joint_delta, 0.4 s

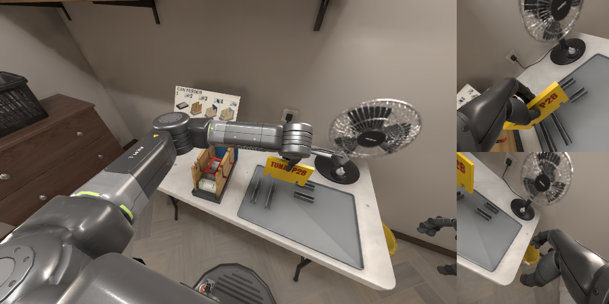R joints -32 69 45 138 62 -78 36, 330 -387 234, 0 0 -100, 100 -7 0, 68, tips 15 5 125, 24 88 125, 7 88 126, -10 40 66, -22 39 60. L joints 84 13 -84 100 46 -86 77, 486 -56 219, 1 -1 -100, -99 14 -1, 7, tips 15 -34 125, 20 -57 126, 4 -55 125, -10 -40 66, -21 -39 60. Torso joints 293. Base. Head 20 43. Camera 89 26 646, 65 25 -71, 34 -94 -2

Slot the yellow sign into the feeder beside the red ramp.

R500499501500500500499500t500500500i500500500m500500500r500500500l500500500 L524659555653563453482493t498487496i500506498m500509496r500500499l500500499 B500500500
